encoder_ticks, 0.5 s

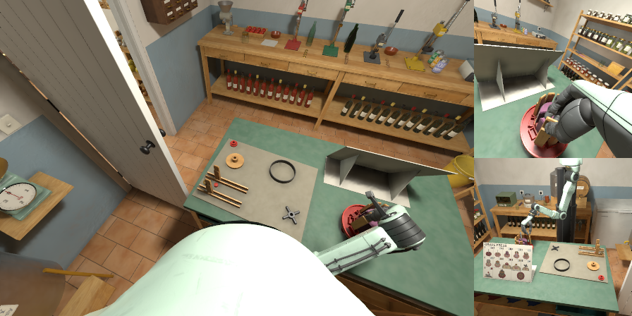R joints 68 14 112 8 -86 15, 354 -503 205, 27 6 -96, 25 -97 1, 3, tips 19 43 148, 31 65 150, 8 66 150, -13 52 68. Torso joints 794. Base. Camera 103 1 895, 60 2 -80, 3 -100 0
2819,2205,3319,2136,1074,2219,3,19,43,148,31,65,150,8,66,150,-13,52,68,794,0,0,2048

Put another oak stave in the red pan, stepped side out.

2827,2206,3287,2129,1110,2219,0,22,68,139,28,52,145,7,54,145,-13,52,68,794,0,0,2048
